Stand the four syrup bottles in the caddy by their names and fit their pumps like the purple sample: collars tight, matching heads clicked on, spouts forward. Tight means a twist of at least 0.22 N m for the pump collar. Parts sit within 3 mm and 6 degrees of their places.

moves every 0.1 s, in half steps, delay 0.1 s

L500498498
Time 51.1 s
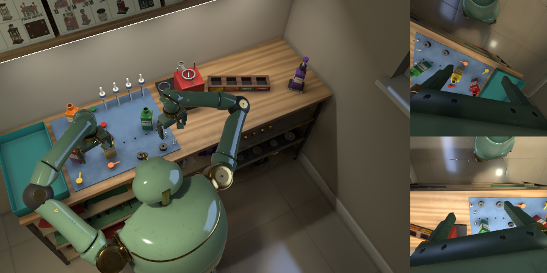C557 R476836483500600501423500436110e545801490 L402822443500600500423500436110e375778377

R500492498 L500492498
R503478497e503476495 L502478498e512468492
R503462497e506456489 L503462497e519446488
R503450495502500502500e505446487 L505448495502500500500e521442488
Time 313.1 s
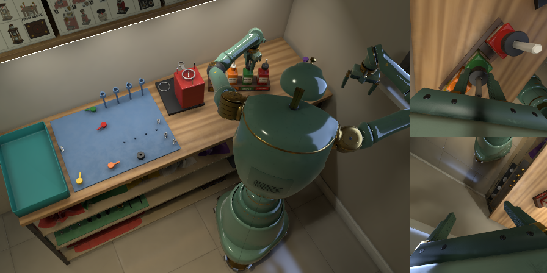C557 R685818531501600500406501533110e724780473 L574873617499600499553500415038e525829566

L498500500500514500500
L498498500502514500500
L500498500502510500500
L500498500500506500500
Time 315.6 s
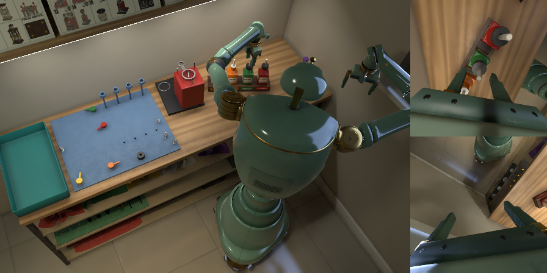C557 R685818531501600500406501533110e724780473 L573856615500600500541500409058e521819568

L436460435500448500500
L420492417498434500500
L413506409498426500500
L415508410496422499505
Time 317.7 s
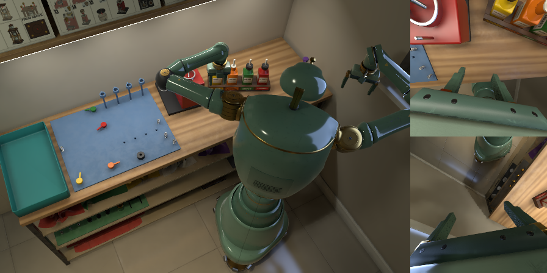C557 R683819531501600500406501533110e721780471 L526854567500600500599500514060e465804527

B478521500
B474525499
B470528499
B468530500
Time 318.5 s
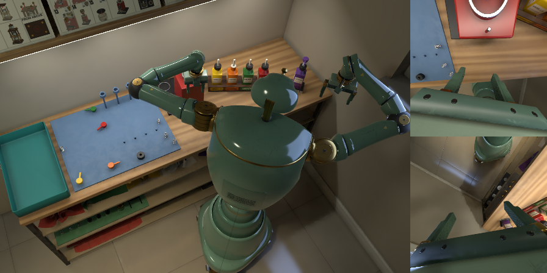C557 R650818513501600500406501533110e689780455 L493854551500600500599500514060e433803511

B473526500
B477522500
B482518499
B487513499
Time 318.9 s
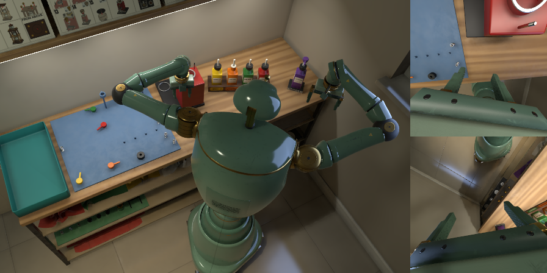C557 R637818506501600500406501533110e676780448 L480854544500600500599500513060e420803505

B492507500
hold
hold
hold
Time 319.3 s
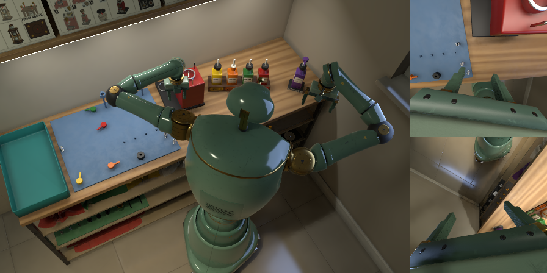C557 R635818505501600500406501533110e673780447 L478853543500600500599500513060e418803503

hold
hold
hold
hold
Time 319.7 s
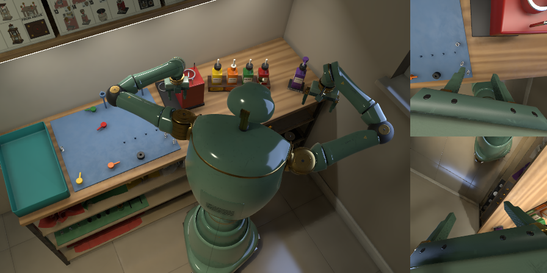C557 R635818505501600500406501533110e674780447 L478854543500600500599500513060e418803503

L481510494500492500500
L456522484500482500500
L434534475500468500500
L418544472500456500500
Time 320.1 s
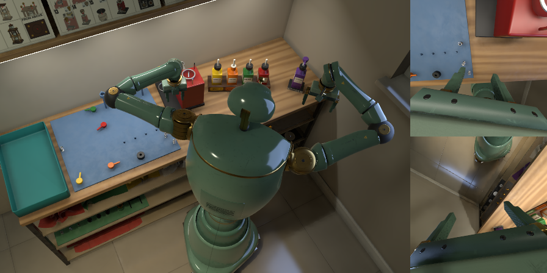C557 R635818505501600500406501533110e674780447 L472857541500600500597500523060e414801494

L409550468500446500500
L408552464500440500500
L412554452502434500500e491478412
L421556440502430500500
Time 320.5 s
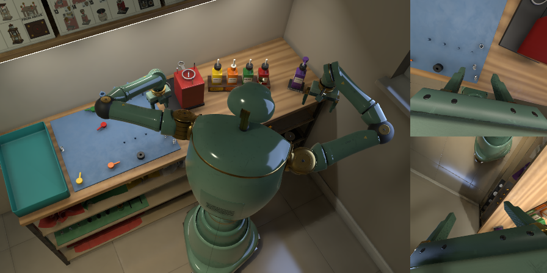C557 R635818505501600500406501533110e674780447 L452869533500600500578500562060e410794474

L436556427500430500500
L447558415500430500500
L461556408500434502500e507484430
L472552404500438502500e509490430
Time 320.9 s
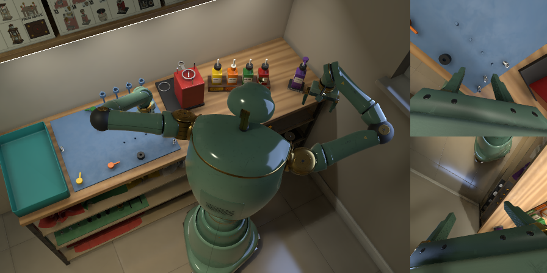C557 R635818505501600500406501533110e674780447 L437884513500600500529500596060e411789458

L479548407500446500500e512496435
L482544412500456500500e515502440
L488534434500470500500e512502454
L492522453498480500500e509502469
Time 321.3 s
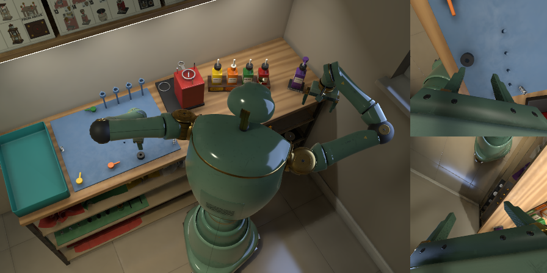C557 R635818505501600500406501533110e674780447 L433893495500600501495499600060e414789445

L495512476498490500500e504502482
Le500502498
hold
L500498500
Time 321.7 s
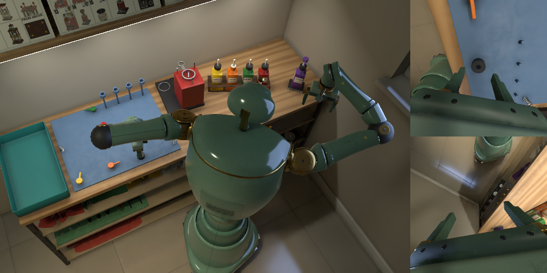C557 R635818505501600500406501533110e674780447 L433895492500600500491500600060e415790443

hold
hold
hold
L498510498
L498524498
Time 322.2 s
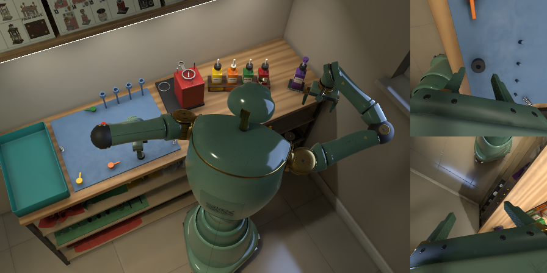C557 R635818505501600500406501533110e674780447 L432897491500600500491500600060e414790443

L500540500
L500552500500500500494e489540522
L500548500e492540519
L500534500
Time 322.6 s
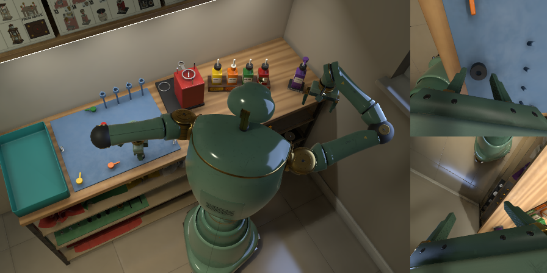C557 R635818505501600500406501533110e674780447 L432907491500600500491500600054e412797448

L500516500
hold
hold
L500500498500500500490
hold
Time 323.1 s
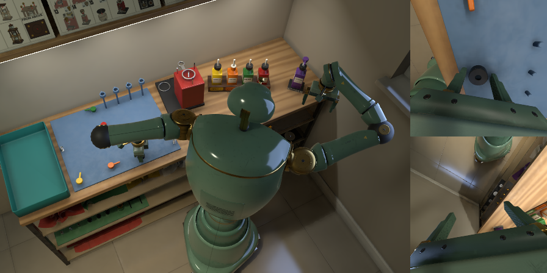C557 R635818505501600500406501533110e674780447 L433908491500600500491500600054e412799449

hold
hold
L498500500500500500460
L498500500500500500460
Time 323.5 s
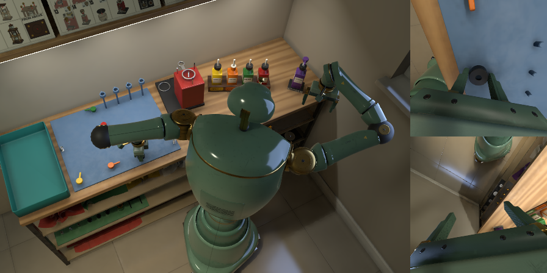C557 R635818505501600500406501533110e674780447 L433908491500600500491500600037e412799449

L500500500500500500490
L500500500500500500490
L500500500500500500490
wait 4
L502478500500498500500
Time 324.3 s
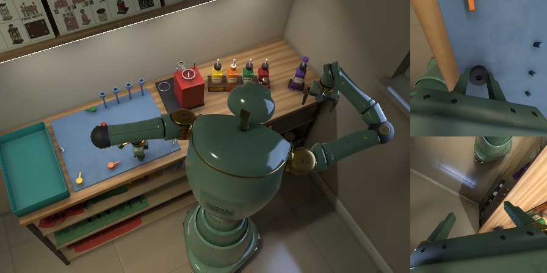C557 R635818505501600500406501533110e674780447 L432909491500600500491500600038e412799449

L502456509500494500500
L510452537500484500500e500486508
L520456568500476500500e492502529
L526460588500468500500e488510557
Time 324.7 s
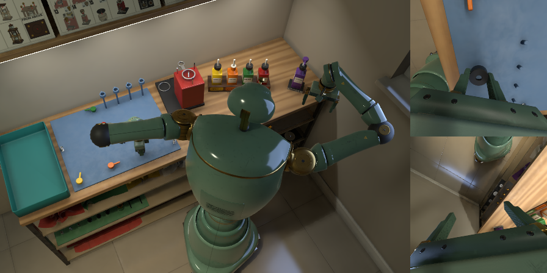C557 R635818505501600500406501533110e674780447 L435898502500600500476500597038e412796451

L529462594500462500500e487514569
L538462590500460500500e490514574
L547460584502458500500e494512574
L560458574502454500500e501514580
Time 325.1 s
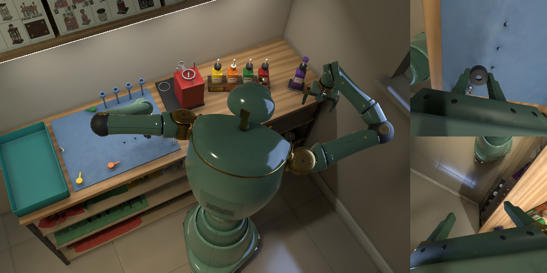C557 R635818505501600500406501533110e674780447 L443890519499600500450499587038e409798467

L570456564500452500500e505516581
L580456554500450500500e507516579
L584456545500450498500
L587456541500450498500
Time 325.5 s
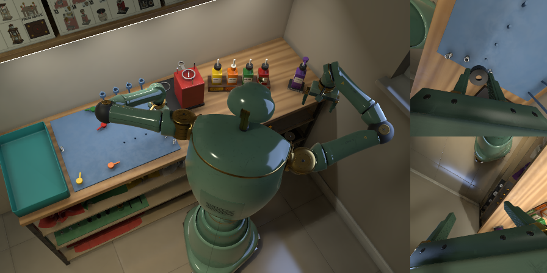C557 R635818505501600500406501533110e674780447 L462879533499600500419499558038e411802485

L590458538500448500500
L590458538500448500500
L588456540500450498500
L588456540500452498500
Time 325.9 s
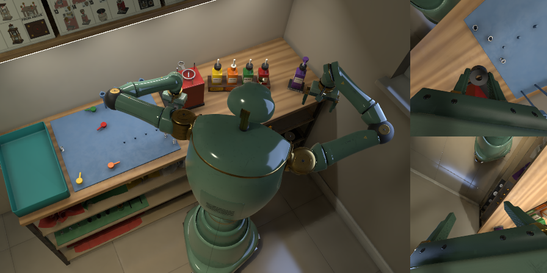C557 R635818505501600500406501533110e674780447 L480871541499600500404499528038e419806505

L588458538500452500500
L590458538500454500500e565492586
L588456540500458500500
L588456540502462498500
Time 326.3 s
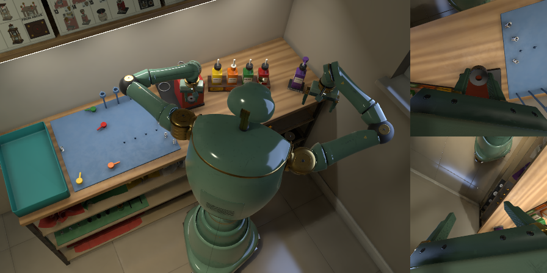C557 R635818505501600500406501533110e674780447 L502860551499600500401499490038e433804524

L586458537502466498500
L573464530500472498500
L555472522500480498500
L530484513
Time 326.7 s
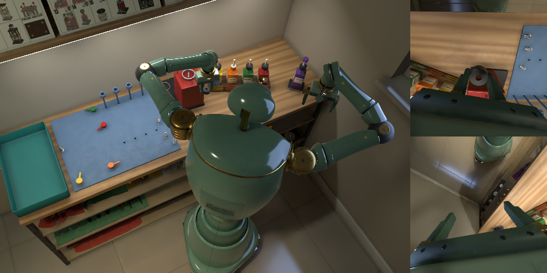C557 R635818505501600500406501533110e674780447 L517853558499600500404499471038e448800535

L507496504500498500500
hold
hold
hold
hold
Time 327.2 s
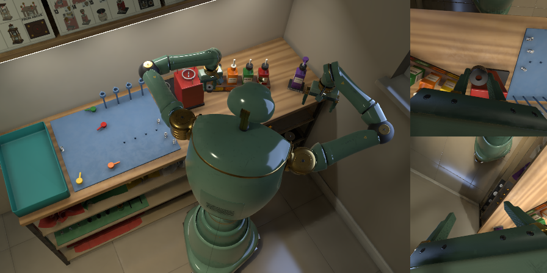C557 R635818505501600500406501533110e674780447 L517853558499600500404499471038e449800536

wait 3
B501499500
B503497500
B507494500
B511490500
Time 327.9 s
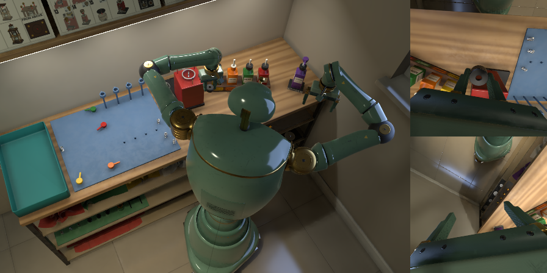C557 R636818506501600500406501533110e675780448 L519853559499600500404499471038e451800537

L502500500 B514487500
B517484501
B519481501
B522479500
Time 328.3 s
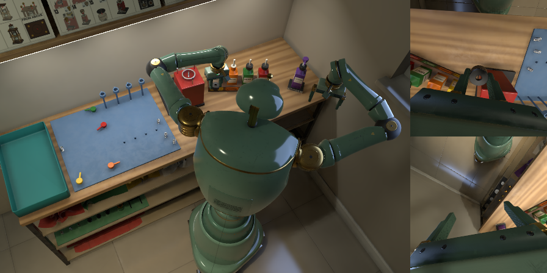C557 R646818511501600500406501533110e685780453 L528853563499600500404499471038e460800541

B524478500
B525476501
B526476501
L500498498 B527476500
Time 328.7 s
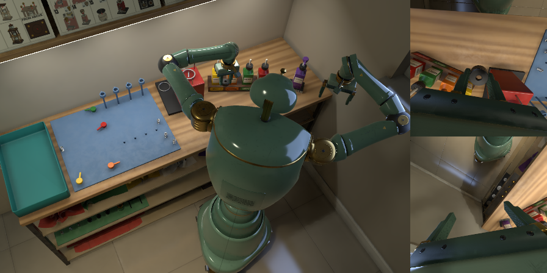C557 R661818519501600500406501533110e698780460 L543853571499600500404499471038e473800548

B526475500
B525476501
B525477501
B523479500
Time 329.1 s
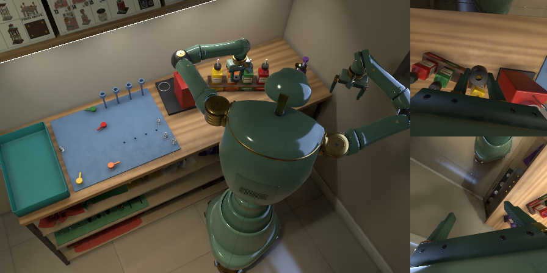C557 R673818525501600500406501533110e712780467 L555853577499600500404499471038e487799555

B520481500
B517483501
B515486501
B512489500
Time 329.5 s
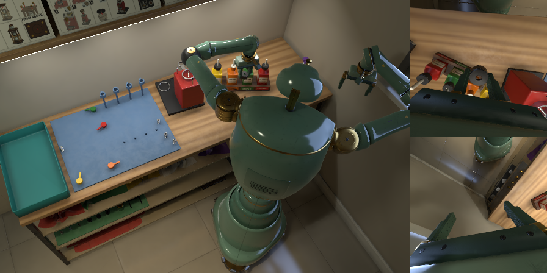C557 R683818530501600500405501533110e721780472 L565853582499600500404499470038e496799560

B507493500
B504497500
hold
hold
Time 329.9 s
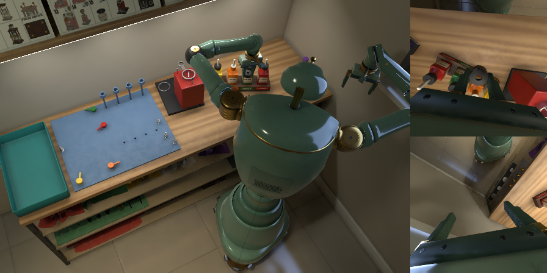C557 R685818532501600500406501533110e724780474 L567853584499600500404499470038e499799561

hold
hold
L489494520500494500500
L476490544500484500500
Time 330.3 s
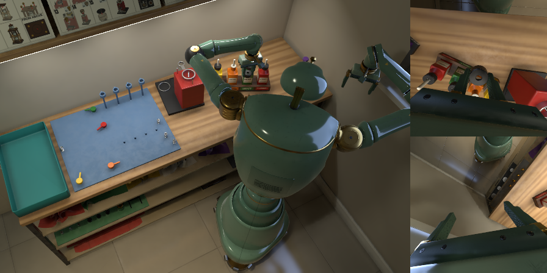C557 R685818532501600500406501533110e724780474 L565852587499600500406499467038e498799561

L466486564500474500500
L459484577502466500500
L457482583502458500500
L457482587502456500500
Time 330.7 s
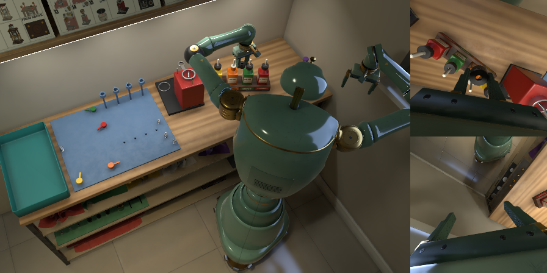C557 R685818532501600500406501533110e724780474 L556848604500600499419499442038e498798561

L455486584502458500500
L459496577502462500500
L472514553502472500500
L486530526502484502500
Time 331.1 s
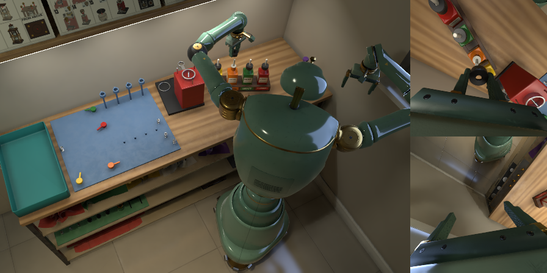C557 R685818532501600500406501533110e724780474 L549850618500600499435499424038e502798563

L494522509502492502500
L500508502
hold
hold
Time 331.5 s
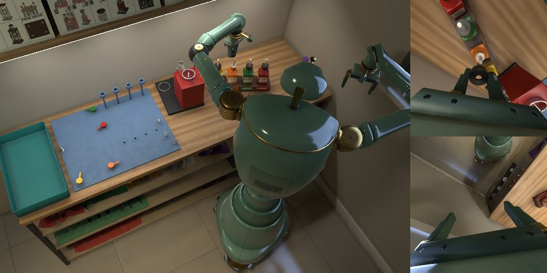C557 R685818532501600500406501533110e724780474 L549852619499600500437499423038e503799564

hold
hold
L508504490
L518512483500500498500
L518522485
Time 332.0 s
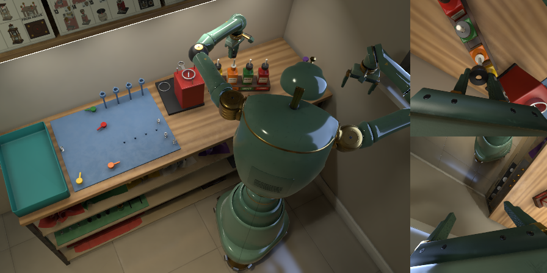C557 R685818532501600500406501533110e724780474 L551853617499600500437499423038e503799564

L511526488
L506526493
L500526498
L500524500
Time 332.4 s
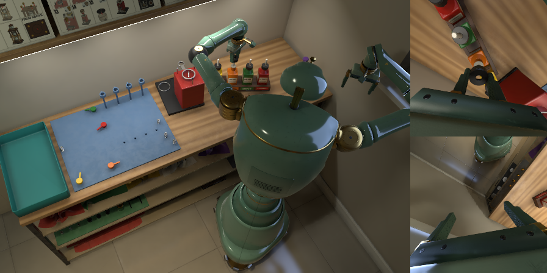C557 R685818532501600500406501533110e724780474 L552860616500600500437499423038e503802564

L500520498
L500510498
hold
hold
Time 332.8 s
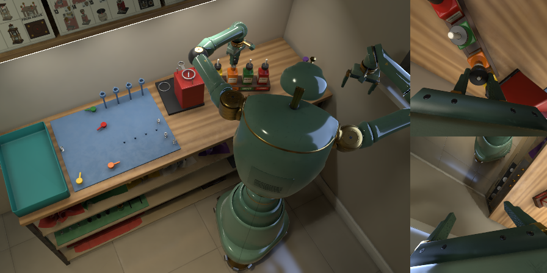C557 R685818532501600500406501533110e724780474 L552862616500600500437500423038e503804564

L500518500
L500536500
L500540500
L500532500
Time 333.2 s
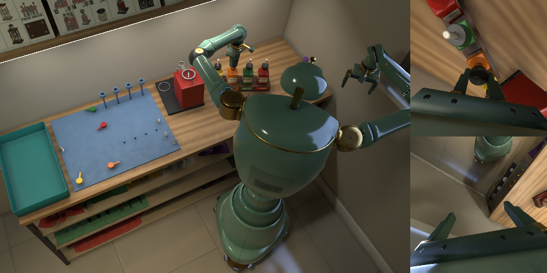C557 R685818532501600500406501533110e724780474 L552869616499600499437499423038e503806564

L500518498
hold
hold
hold
L500502500500530500504
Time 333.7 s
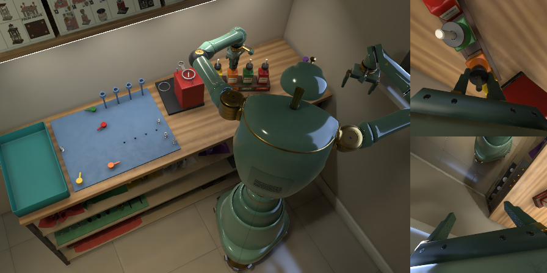C557 R685818532501600500406501533110e724780474 L552871616500600500437500423037e503807564

L500502500500564500500
L500502498500590500500
L500502498502606500500
L500502498500614500500
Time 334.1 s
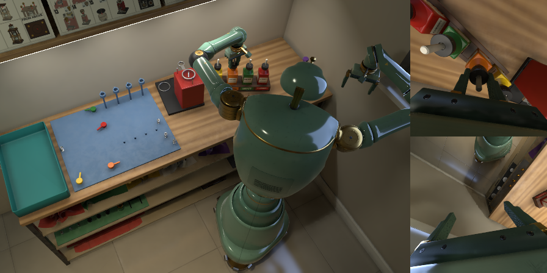C557 R685818532501600500406501533110e724780474 L552871616500600500403500476038e503810563

L500502498500614500500
L500502498500612500500
L500502498500614500500
L500502498500614500500
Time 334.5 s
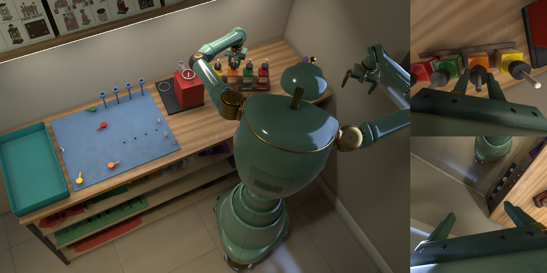C557 R685818532501600500406501533110e724780474 L552871616500600500419499558038e503813563

L500502498500614500500
L500502498500616500500
L500502498500616500500
L498502498500614500500
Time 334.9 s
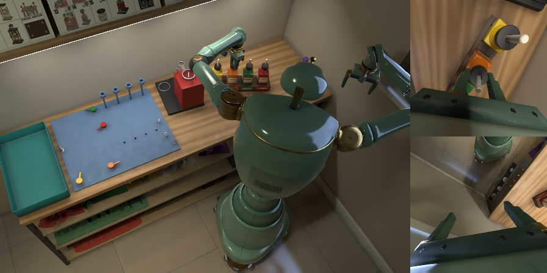C557 R685818532501600500406501533110e724780474 L553871616500600500482500598038e503817563

L498500498500614500500
L498500498500614500500
L498502498500612500500
L498500498500614500500
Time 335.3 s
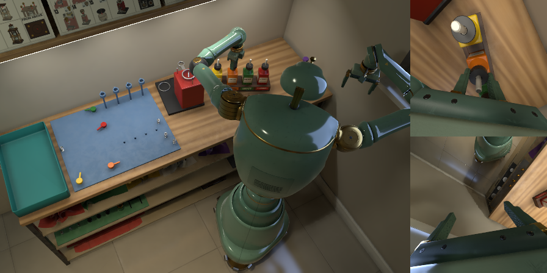C557 R685818532501600500406501533110e724780474 L552871616500600500571500570038e504820562

L498500498500614500500
L500500500500612500500
L500500500502612500500
L498500500502612500500
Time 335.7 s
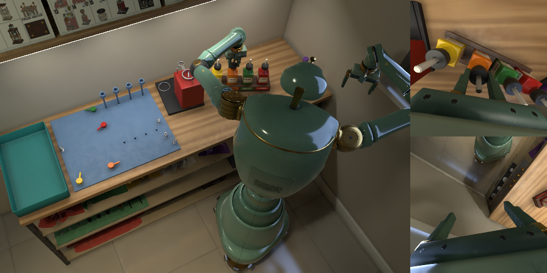C557 R685818532501600500406501533110e724780474 L552871616500600499600500501038e505824562

L498500500500608500500
L500500500500596500500
L500500500500570500515
L500500500500512500511
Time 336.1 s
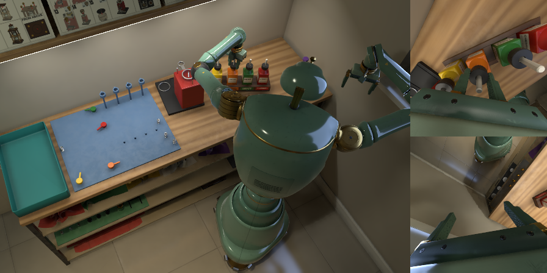C557 R685818532501600500406501533110e724780474 L552871616500600500573500432038e506826561

L500500500500452500500
L500498500500416500500
L500500498500398500500
L500498498500390500500
